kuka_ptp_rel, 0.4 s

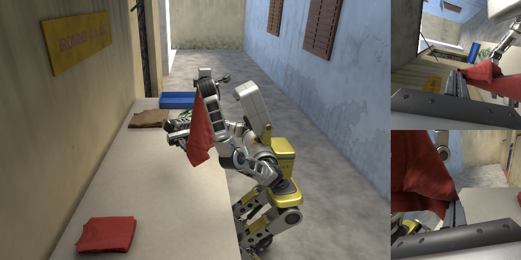R joints 93 22 -76 73 -20 69 -68, 434 70 246, -42 89 -19, 90 43 -1, 2. L joints 128 27 -45 52 -42 84 -107, 355 90 607, 0 -99 -11, -1 11 -99, 3. Torso joints 233. Base. Camera 428 1203 923, -3 -89 -45, -100 4 -1

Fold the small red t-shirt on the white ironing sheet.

R: PTP_REL {A1 7.68, A2 8.93, A3 -2.18, A4 6.94, A5 -4.20, A6 -1.75, A7 10.12}
R: GRIP(5.6)
L: PTP_REL {A1 0.87, A2 3.21, A3 -0.65, A4 1.69, A5 -2.48, A6 2.36, A7 -1.99}
L: GRIP(5.3)
